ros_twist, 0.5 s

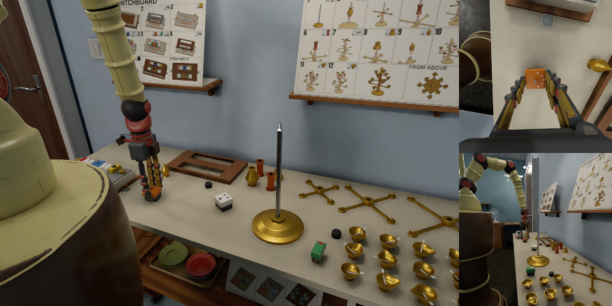R 499 48 50, 0 0 -100, 100 3 0, 44. Base. Camera -246 -476 593, 85 28 -45, 28 -96 -5

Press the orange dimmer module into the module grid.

twist: {linear: {x: -0.001, y: 0.001, z: 0.048}, angular: {x: 0.00, y: 0.00, z: 0.00}}
gripper: {position: 0.035}
cmd_vel: {linear: {x: 0.000, y: 0.000}, angular: {z: 0.000}}
